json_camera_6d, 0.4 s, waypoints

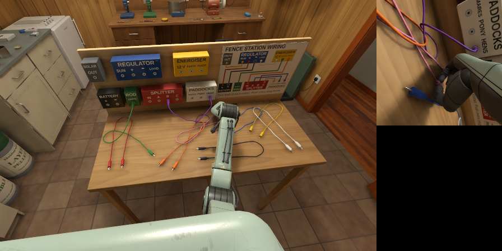R 198 -31 942, 46 40 79, -45 -67 60, 0, tips 22 42 128, 24 69 130, 8 52 86, -13 49 76. Base. Head 83 48. Camera 682, 0 -67 -74
{"arm": {"position": [0.198, -0.031, 0.942], "rotation": [-0.769, 0.627, 0.125, -0.448, -0.668, 0.595], "gripper": 0.000, "thumb": [0.022, 0.042, 0.128], "index": [0.024, 0.069, 0.130], "middle": [0.008, 0.052, 0.086], "ring": [-0.013, 0.049, 0.076]}, "base": [0.000, 0.000, 0.000], "head": [1.452, 0.839]}

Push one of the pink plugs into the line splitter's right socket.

{"arm": {"position": [0.199, -0.043, 0.929], "rotation": [-0.767, 0.629, 0.125, -0.448, -0.666, 0.597], "gripper": 0.000, "thumb": [0.022, 0.044, 0.127], "index": [0.024, 0.066, 0.129], "middle": [0.008, 0.053, 0.079], "ring": [-0.013, 0.050, 0.071]}, "base": [0.000, 0.000, 0.000], "head": [1.451, 0.839]}
